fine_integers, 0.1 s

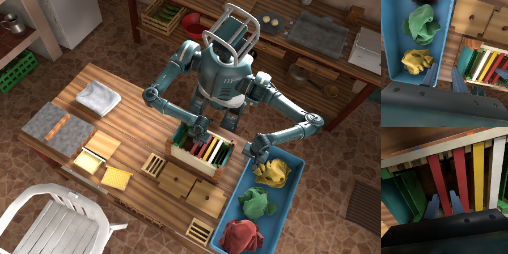R 376 46 160, 0 0 -100, 1 100 0, 28. L 402 335 303, 0 0 -100, -1 -100 0, 36. Base. Camera 1020 252 1548, -45 -18 -88, -47 88 6
37561,4551,16022,140,31378,21,2784,40172,33458,30284,-31390,189,73,3570,0,0,0

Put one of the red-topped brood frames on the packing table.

37472,4613,15394,132,31380,18,2784,40158,33453,30297,-31390,190,73,3570,-5,-19,0
